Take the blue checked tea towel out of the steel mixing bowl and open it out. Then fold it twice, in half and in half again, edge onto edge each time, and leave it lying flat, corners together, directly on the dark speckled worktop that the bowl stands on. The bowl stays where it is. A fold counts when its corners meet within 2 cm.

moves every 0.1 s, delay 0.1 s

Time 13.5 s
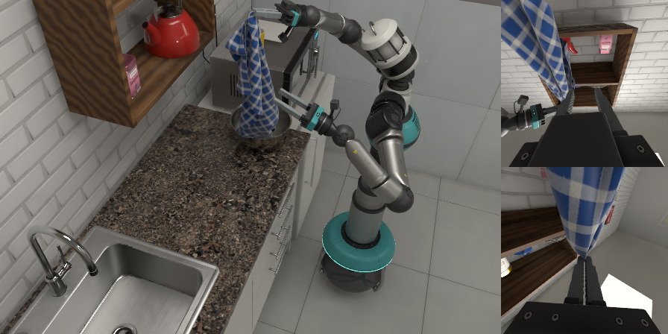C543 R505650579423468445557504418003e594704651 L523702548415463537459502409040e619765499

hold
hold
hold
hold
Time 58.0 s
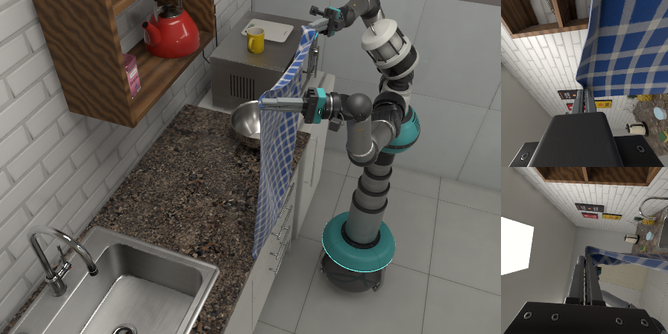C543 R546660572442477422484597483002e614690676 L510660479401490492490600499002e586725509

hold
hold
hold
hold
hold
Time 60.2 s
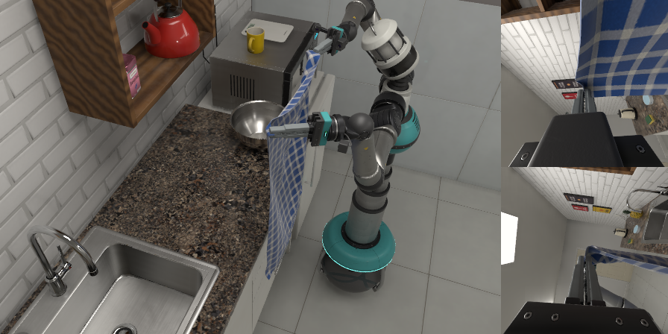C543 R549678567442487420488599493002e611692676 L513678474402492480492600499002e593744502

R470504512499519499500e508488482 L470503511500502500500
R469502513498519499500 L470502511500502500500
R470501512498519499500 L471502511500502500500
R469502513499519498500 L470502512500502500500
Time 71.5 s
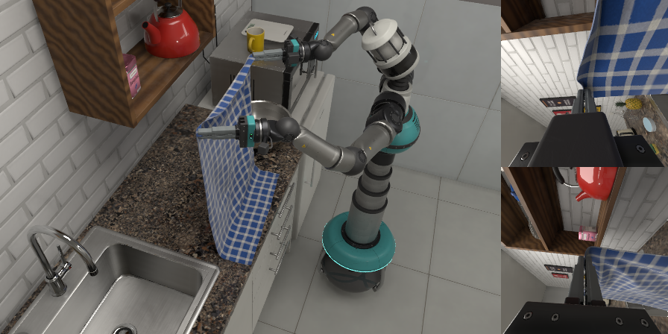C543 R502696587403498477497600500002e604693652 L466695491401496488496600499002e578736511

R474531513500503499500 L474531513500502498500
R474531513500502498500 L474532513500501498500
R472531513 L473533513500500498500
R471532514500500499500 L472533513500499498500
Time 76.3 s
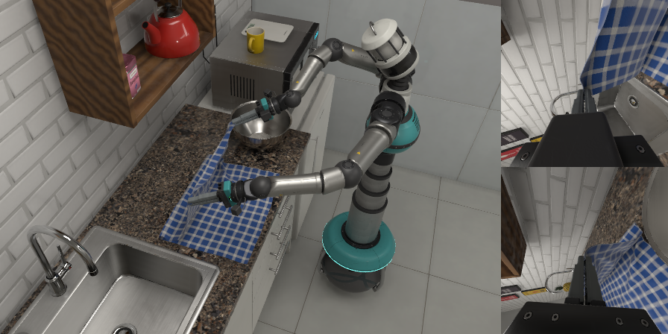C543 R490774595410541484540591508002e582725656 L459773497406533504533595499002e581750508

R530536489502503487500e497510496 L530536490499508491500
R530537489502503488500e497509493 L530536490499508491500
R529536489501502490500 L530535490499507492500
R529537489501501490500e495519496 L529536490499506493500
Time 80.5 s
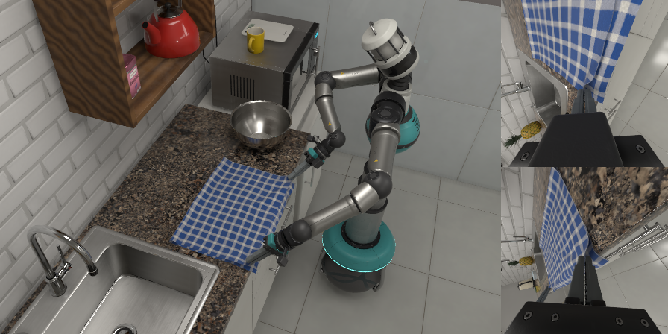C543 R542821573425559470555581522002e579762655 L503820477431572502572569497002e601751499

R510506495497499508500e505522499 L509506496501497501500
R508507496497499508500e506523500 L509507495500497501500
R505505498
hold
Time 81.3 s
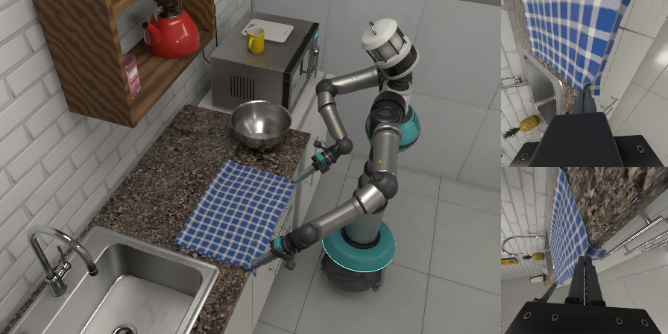C543 R546823572420550467546586520002e581770654 L506823475429571500571571500002e604751499

hold
hold
hold
hold
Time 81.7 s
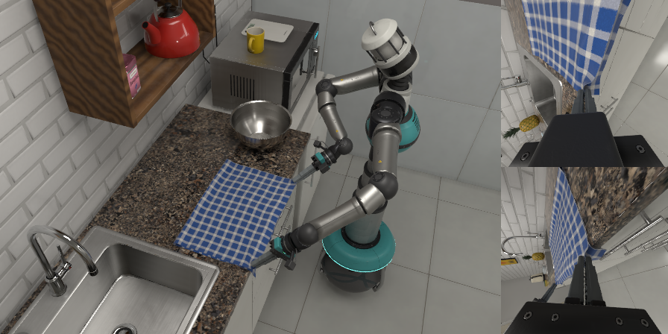C543 R546823572420550467546586520002e581770654 L506823475429571500571571500002e604751499

hold
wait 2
R492487503501501499500 L492488503500499501500
R484475506501502498500 L484476507
R481470508501503496500 L482472509500499501500
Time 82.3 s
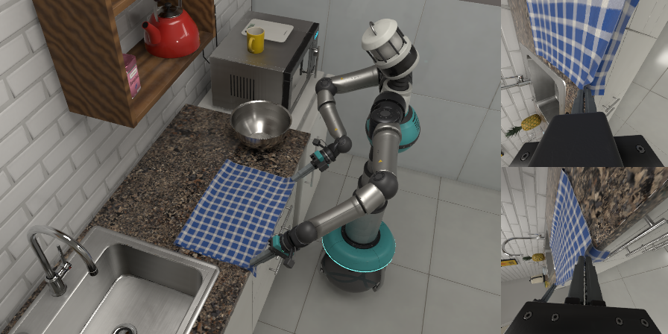C543 R543818573421552468548585520002e580767656 L503817476429570499570571500002e603749499

R481470508501503496500 L481472509
R481470508501503497500 L481471508500499502500
R481470508501503497500 L480471508
R479469509501503498500e498476506 L479469509500499503500
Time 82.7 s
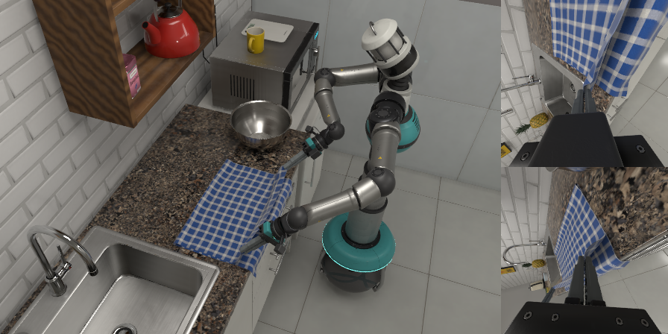C543 R534805576422557473554582519002e579758659 L494805480427569498568573501002e600747500

R477467509501503500500e498474504 L478467509500499505500
R476466509500503500500e499478505 L477467510500499505500
R476467509500503500500 L476467510501499505500
R477468509500503502500 L478468509500499506500
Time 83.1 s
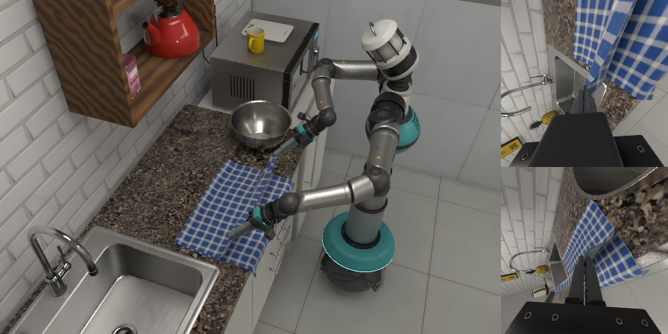C543 R524790580422557477555582517002e578748661 L485790484423563497563577502002e596747501

R481471508499502503500 L481472509500499506500
R483472507499502504500 L482472508500499505500
R483473507499502504500 L483473507500499505500
R483474506499502504500 L484474507500499505500
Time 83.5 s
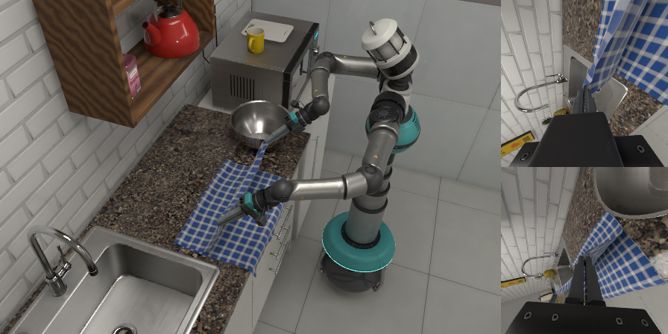C543 R516778583418553478551585514002e579743662 L477778487418557496557582502002e591747503

R485476506499502504500 L485475505500499505500
R491485504499501503500 L490485503500499503500
hold
R500499500 L500499500
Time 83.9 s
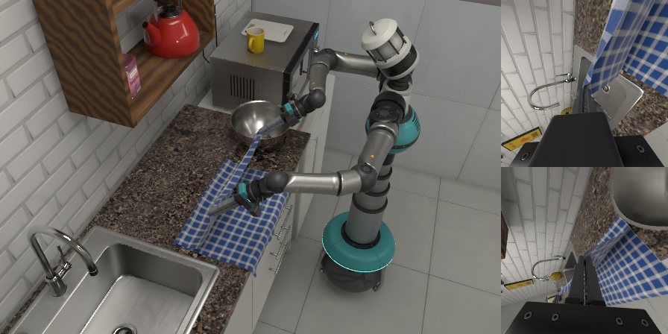C543 R512771585416550479548587512002e579740663 L472771489416553495553585503002e588748504

hold
hold
hold
hold
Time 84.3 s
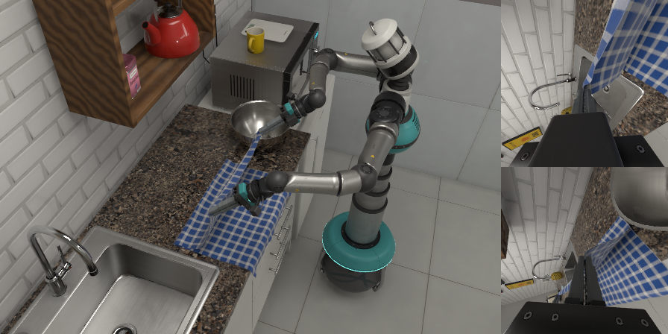C543 R512771585416550479548587512002e579740663 L472771489416553495553585503002e588748504

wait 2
L500500500500500501500
hold
R500495500 L500498500
R500490500 L500494500
R501487500500500501500 L500491501500500501500
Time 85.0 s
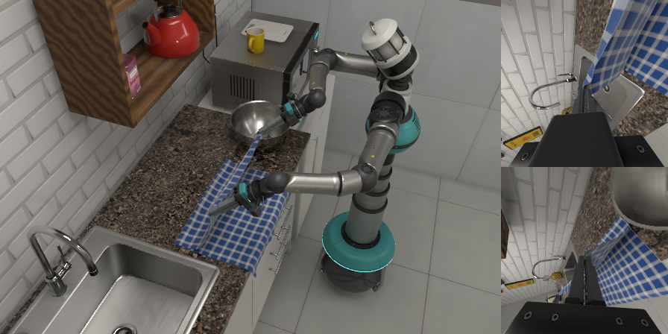C543 R512770585416550479548587512002e579739663 L473771489415553495553585503002e589748504

R501488500 L500492501500500502500
R500492500499500501500 L500495500
hold
hold
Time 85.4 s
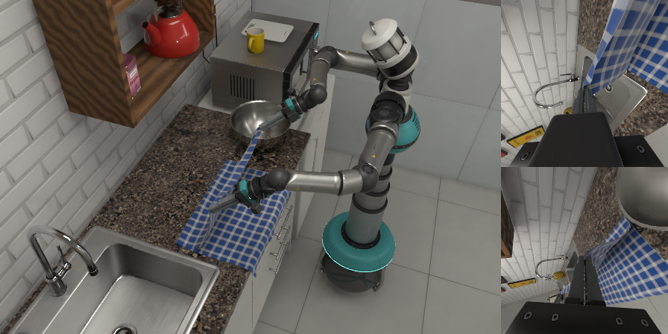C543 R512766585415549479547587512002e579738663 L473768489414551495551586503002e589747504

hold
hold
hold
hold
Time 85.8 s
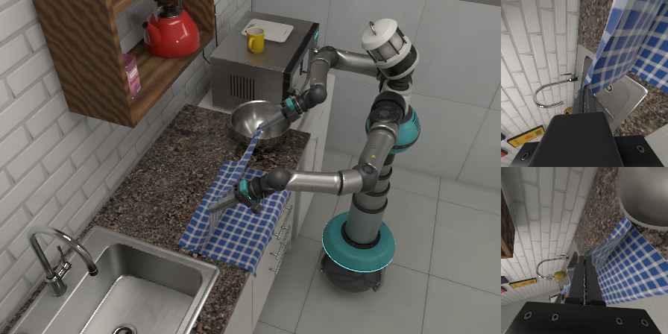C543 R512766585415549479547587512002e579738663 L473768489414551495551586503002e589747504

hold
hold
hold
L490499505
R500500499 L479498510500500501500
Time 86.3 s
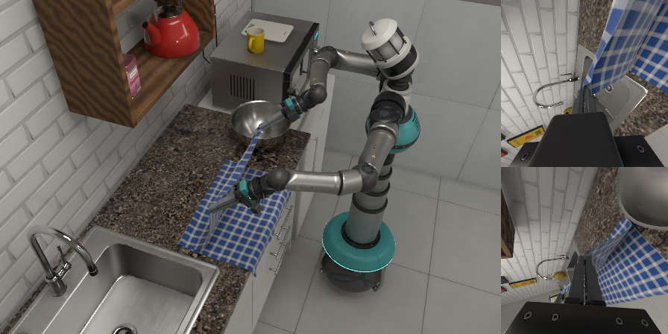C543 R512766585415549479547587512002e579738663 L471767490414551495551586503002e587748505

L475498513
R501503499 L479500511
R508514497501499499500 L498511501500500499500
R514526495501499498500e499507499 L517524491500501497500
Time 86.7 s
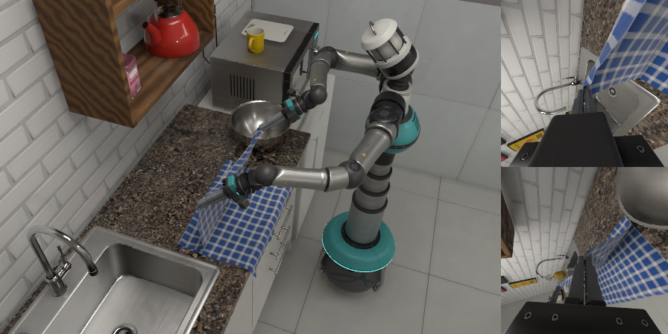C543 R513768584416549478548587512002e579739663 L464769493415552495552586503002e580749508

R517532493501499497500 L527530486500501496500
R517533492501498497500 L528531487501501495500
R517533493501498497500 L527532487501501495500
R519532493501498497500 L528532487500501495500
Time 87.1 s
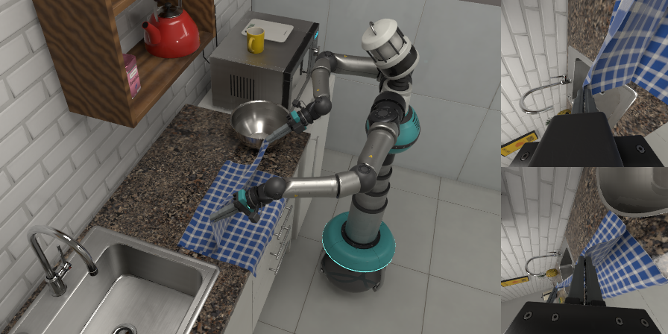C543 R521782581418553477551585515002e579745662 L475783488418557497557582502002e590748503

R523532491501497498500 L529531487500501495500
R525532490500497498500 L529531487500501495500
R525532490500497499500 L529532487500501495500
R525532490500497500500 L528532487500501496500
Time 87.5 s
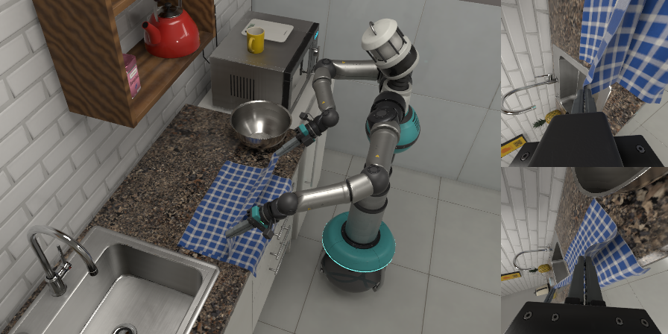C543 R531796577421555474553583517002e578752660 L488796482422563498563578501002e598746500

R523532491500496500500 L527531488500501496500e514503496
R521531492500496501500e502518493 L525531490500502496500
R519530493500497502500e502517492 L524530491500502496500e510506497
R518529492499497503500e503519492 L523529490500501497500
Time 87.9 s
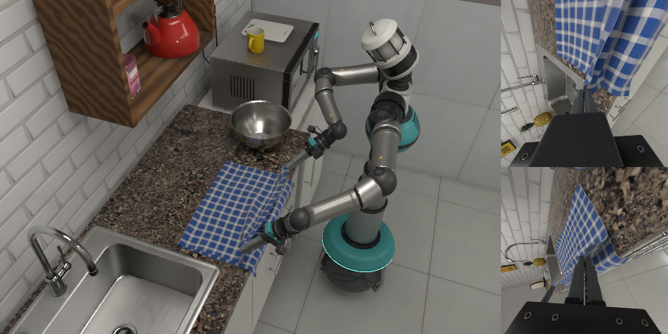C543 R540810574421554470550584520002e579761657 L499810478426567499567574500002e603747499

R515527493498497504500 L519526492500500498500
R512522495498497505500e506525498 L515522493500499499500
R510521496498498506500e509531501 L513520494
R509519497498498506500e511532502 L511518494500499500500
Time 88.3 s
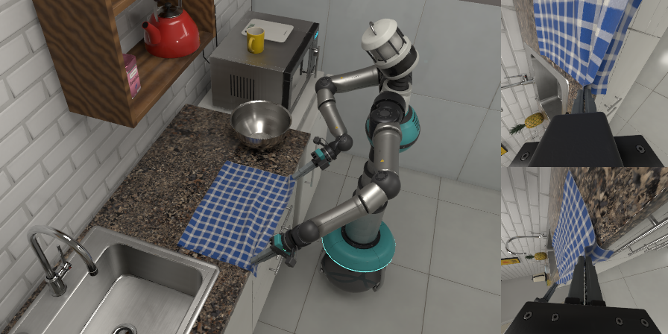C543 R546820571419547465543588519002e582772655 L507821475427568499568573501002e606750498

R506512498498499504500 L507511496
hold
L500501500
R500500500
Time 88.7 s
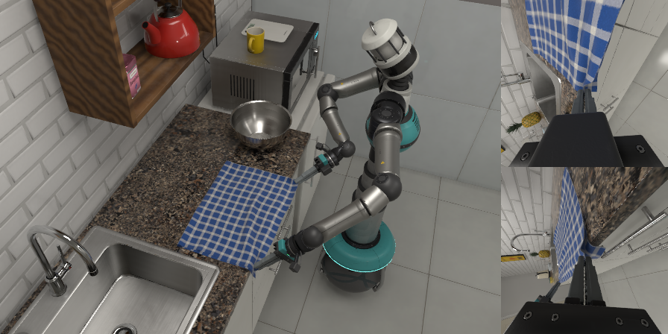C543 R548823571418544464540590518002e584777656 L508823474427568499568573501002e607752498

hold
hold
L500500500
hold
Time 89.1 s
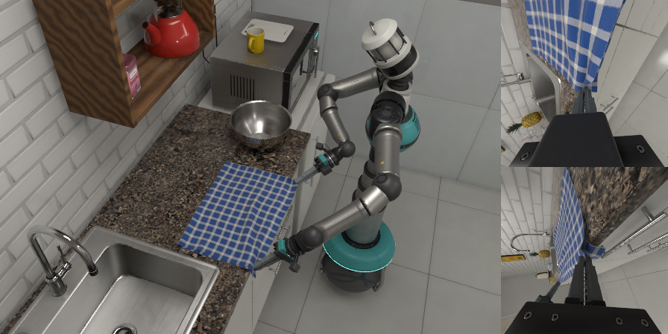C543 R548823571418544464540590518002e584777656 L508824474427568499568573501002e607752498

hold
hold
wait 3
R500500500500500500525 L500500500500499500525
L500499500
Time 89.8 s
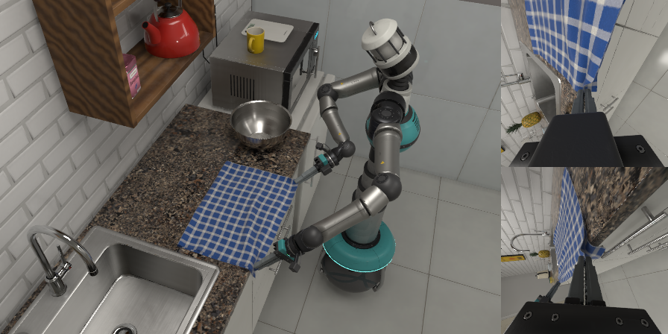C543 R548823571418544464540590518002e584777656 L508823474427568499568573501003e607751498

R500499500 L500499500500500500500
R502499501500499500500 L501499500
R509499504501494499500 L510499500500499497500
R517499508502489497513 L519498501501497493521
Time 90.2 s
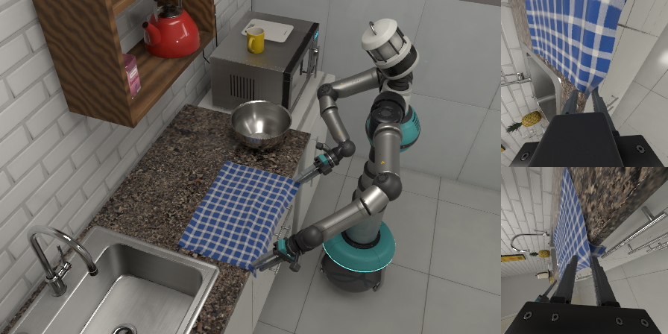C543 R549823571419544462540590519027e583776658 L509823474427568498568573502027e608750498

R518499510502488497500 L518492506503494491500
R513500509501489499500 L512486511505492490500
R507502507500491500500 L505479517507489488500
R504503506499492501508 L499474521508485488516
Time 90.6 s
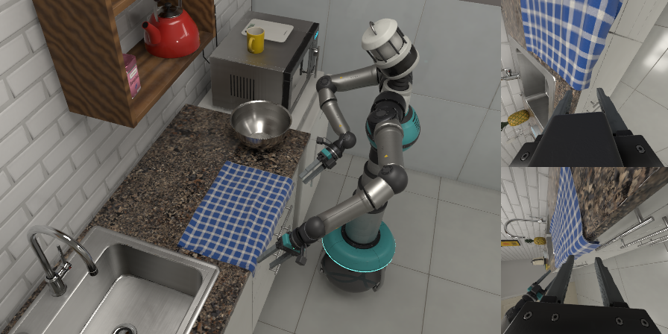C543 R555823575427547451539588527040e583772667 L515818477438578496577562512048e608738499

R503503505499494501500 L491476526509483490500
R502503505499496501500 L485481529511483493500
R500502504499497501500 L477489534512482496500
R500502503499498501500 L471495539512481499500
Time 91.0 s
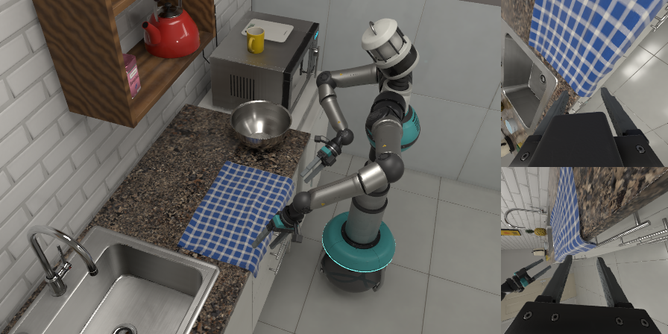C543 R556824577431545444535589529048e584772672 L509808491450587494577547542064e602734501

R500502503499499501500 L468499541512481501500
R500502502499499501500 L467499540511481502500
R500502502 L467499540511481501500
R499502503500499501500 L468499540512481501500
